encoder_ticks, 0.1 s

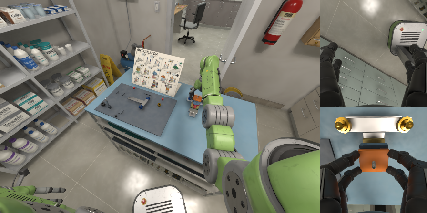R joints 17 29 59 18 130 134 -125, 611 -363 117, 0 0 -100, -53 -85 0, 49, tips 18 -32 146, 18 33 146, -18 33 146, -18 -32 146. L joints 66 -51 91 78 106 163 131, 202 462 86, 0 0 -100, 0 -100 0, 126, tips 18 74 147, 18 -74 147, -18 -74 147, -18 74 147. Torso joints 752. Base. Head -10 50. Camera 109 -14 694, 63 -11 -77, -17 -98 0
2244,2382,2714,2250,3528,3574,627,49,18,-32,146,18,33,146,-18,33,146,-18,-32,146,2794,1464,3086,2935,3259,3906,3537,126,18,74,147,18,-74,147,-18,-74,147,-18,74,147,752,0,0,2048,1935,2620

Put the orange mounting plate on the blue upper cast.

2245,2378,2717,2251,3529,3573,624,34,18,0,134,18,-13,126,-18,-13,126,-18,13,126,2794,1464,3086,2935,3259,3906,3537,126,18,74,147,18,-74,147,-18,-74,147,-18,74,147,752,0,0,2048,1935,2620
